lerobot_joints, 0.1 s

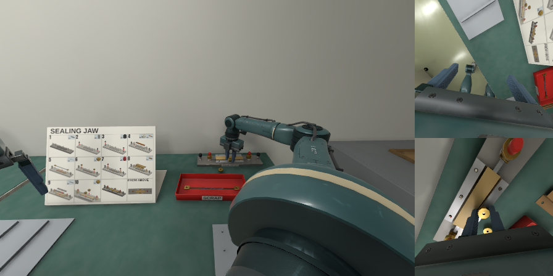R joints 23 87 -28 79 88 -85 83, 364 -611 873, -1 -1 -100, -100 4 1, 25. L joints 113 17 -92 79 -69 98 -117, 479 43 1088, 0 0 -100, 0 -100 0, 110. Torso joints 353. Base. Head -51 28. Camera 86 -71 1310, 55 -69 -47, -78 -63 0
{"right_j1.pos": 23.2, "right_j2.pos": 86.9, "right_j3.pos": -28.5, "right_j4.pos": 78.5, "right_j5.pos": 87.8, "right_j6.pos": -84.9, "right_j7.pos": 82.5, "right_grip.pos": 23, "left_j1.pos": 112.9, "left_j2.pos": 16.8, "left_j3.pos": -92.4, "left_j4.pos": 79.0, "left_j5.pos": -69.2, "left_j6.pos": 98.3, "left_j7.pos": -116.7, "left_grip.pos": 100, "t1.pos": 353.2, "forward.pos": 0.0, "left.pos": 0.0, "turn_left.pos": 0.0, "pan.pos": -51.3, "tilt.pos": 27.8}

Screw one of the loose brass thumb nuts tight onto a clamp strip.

{"right_j1.pos": 23.2, "right_j2.pos": 86.9, "right_j3.pos": -28.4, "right_j4.pos": 78.5, "right_j5.pos": 87.8, "right_j6.pos": -85.0, "right_j7.pos": 88.5, "right_grip.pos": 17, "left_j1.pos": 112.9, "left_j2.pos": 16.8, "left_j3.pos": -92.4, "left_j4.pos": 79.0, "left_j5.pos": -69.2, "left_j6.pos": 98.3, "left_j7.pos": -116.7, "left_grip.pos": 100, "t1.pos": 353.2, "forward.pos": 0.1, "left.pos": 0.2, "turn_left.pos": 0.0, "pan.pos": -51.2, "tilt.pos": 27.7}
